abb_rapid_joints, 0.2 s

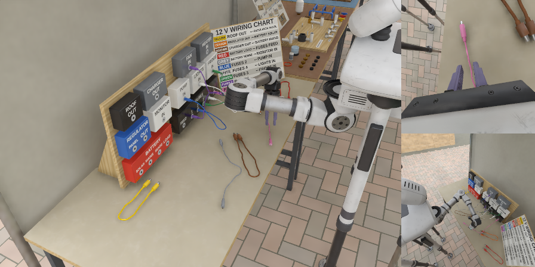R joints -23 99 100 123 77 95 -31, 531 -172 50, -13 32 -94, 92 39 1, 24. Torso joints 658. Base. Camera 145 1166 1051, 39 -69 -61, -88 -46 -4
MoveAbsJ [-23.3,99.0,99.5,123.5,77.3,94.5,-31.4], vmax, fine, tool0;
g_MoveTo 24.2;
Set_torso [657.6];
Set_base [0.0,0.0,0.0];

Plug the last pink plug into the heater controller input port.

MoveAbsJ [-24.1,100.0,100.6,124.8,74.6,96.9,-32.1], vmax, fine, tool0;
Set_base [-0.1,0.0,0.0];
